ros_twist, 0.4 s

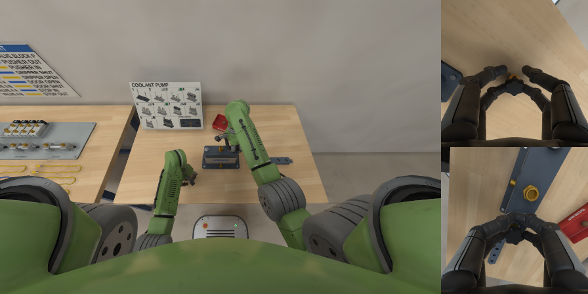R 467 -61 186, 0 0 -100, 91 40 0, 0, tips 19 -3 145, 18 6 145, -18 21 146, -18 -24 147. L 352 181 33, 0 0 -100, -65 76 0, 22, tips 19 19 146, 18 -19 146, -18 -19 147, -18 19 147. Base. Head 0 60. Camera 100 0 824, 50 0 -87, 0 -100 0

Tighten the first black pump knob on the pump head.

right_twist: {linear: {x: 0.008, y: 0.000, z: 0.000}, angular: {x: 0.02, y: 0.01, z: -0.41}}
right_gripper: {position: 0.000}
right_thumb: {thumb_x: 0.000, thumb_y: 0.000, thumb_z: 0.000}
right_index: {index_x: 0.000, index_y: 0.000, index_z: 0.000}
right_middle: {middle_x: 0.000, middle_y: 0.000, middle_z: 0.000}
right_ring: {ring_x: 0.000, ring_y: 0.000, ring_z: 0.000}
left_twist: {linear: {x: 0.000, y: 0.000, z: 0.000}, angular: {x: 0.00, y: 0.00, z: 0.00}}
left_gripper: {position: 0.022}
left_thumb: {thumb_x: 0.000, thumb_y: 0.000, thumb_z: 0.000}
left_index: {index_x: 0.000, index_y: 0.000, index_z: 0.000}
left_middle: {middle_x: 0.000, middle_y: 0.002, middle_z: -0.002}
left_ring: {ring_x: 0.000, ring_y: 0.000, ring_z: 0.000}
cmd_vel: {linear: {x: 0.000, y: 0.000}, angular: {z: 0.000}}
head: {pan: 0.00, tilt: 0.00}
